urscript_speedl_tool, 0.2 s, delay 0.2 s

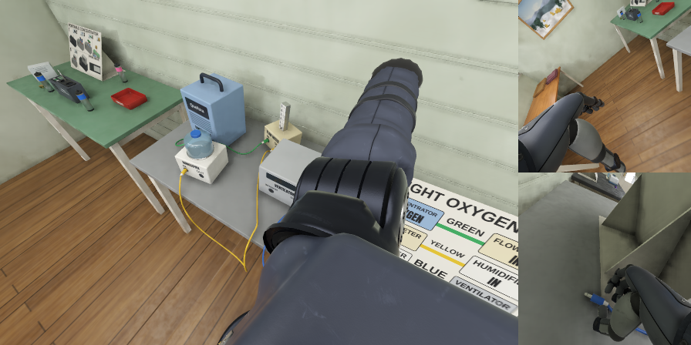R 421 696 426, 18 97 14, 59 0 -81, 12, tips 17 28 106, 18 66 107, 6 43 74, -10 40 66, -21 39 59. L -438 272 -60, 0 100 0, 85 0 -53, 96, tips 15 12 123, 21 -106 124, 4 -106 125, -13 -107 122, -28 -104 102. Base. Head -58 50. Camera 721, 0 77 64, 100 0 0

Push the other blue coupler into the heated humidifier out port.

speedl(in_tool([-0.001, 0.000, -0.001, 0.00, 0.00, 0.00]), a=5) # right
rq_move(222) # right
set_thumb([0.000, 0.000, 0.000]) # right
set_index([0.000, 0.000, 0.000]) # right
set_middle([0.000, 0.000, 0.000]) # right
set_ring([0.000, 0.000, 0.000]) # right
set_little([0.000, 0.000, 0.000]) # right
speedl(in_tool([0.000, 0.000, 0.000, 0.00, 0.00, 0.00]), a=5) # left
rq_move(0) # left
set_thumb([0.000, 0.000, 0.000]) # left
set_index([0.000, 0.000, 0.000]) # left
set_middle([0.000, 0.000, 0.000]) # left
set_ring([0.000, 0.000, 0.000]) # left
set_little([0.000, 0.000, 0.000]) # left
set_base([0.000, 0.000, 0.00])
set_head([0.00, 0.00])
